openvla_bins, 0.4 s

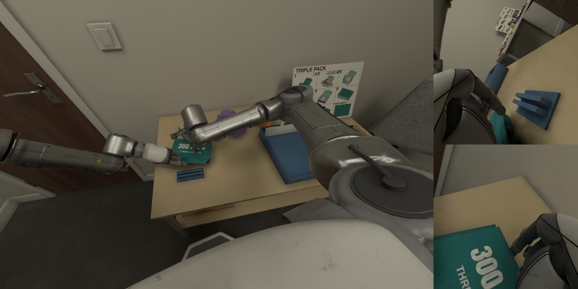R -134 -3 702, 7 71 71, -53 -57 62, 60, tips 10 -2 133, 15 102 135, 7 47 81, -11 43 71. L -174 81 643, 47 29 83, -86 -3 50, 46, tips 12 -9 134, 16 -97 136, 7 -47 80, -11 -44 71. Base. Camera 590, 0 -63 -78

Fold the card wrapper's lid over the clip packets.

128 128 128 128 128 128 111 128 130 129 128 128 128 128 128 128 128 128 128 129 126 130 126 120 118 135 128 130 127 128 128 128 128 128 128 128 128 128 128 128 128
